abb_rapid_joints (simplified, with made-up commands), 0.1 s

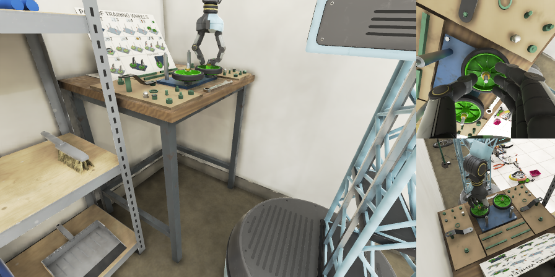R joints -10 46 -44 115 50 41 93, 593 -249 888, 0 0 -100, -94 -34 0, 34, tips 0 -30 176, 30 28 178, 0 28 178, -30 27 178. Torso joints 530. Base. Camera 146 586 1012, 40 -78 -49, -88 -48 3
MoveAbsJ [-9.6,45.7,-44.4,115.0,50.0,40.9,93.2], v10, fine, tool0;
g_MoveTo 34.5;
Set_thumb [0.0,-29.6,176.1];
Set_index [30.3,27.6,178.1];
Set_middle [0.0,28.1,178.1];
Set_ring [-30.3,27.5,178.0];
Set_torso [529.7];
Set_base [0.0,0.0,0.0];

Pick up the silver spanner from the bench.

MoveAbsJ [-10.9,44.8,-46.3,115.0,49.1,42.4,93.7], v80, fine, tool0;
g_MoveTo 35.8;
Set_thumb [0.0,-30.5,176.1];
Set_index [30.3,28.8,178.1];
Set_middle [0.0,27.8,178.5];
Set_ring [-30.3,28.4,178.0];
Set_base [0.1,0.0,0.0];
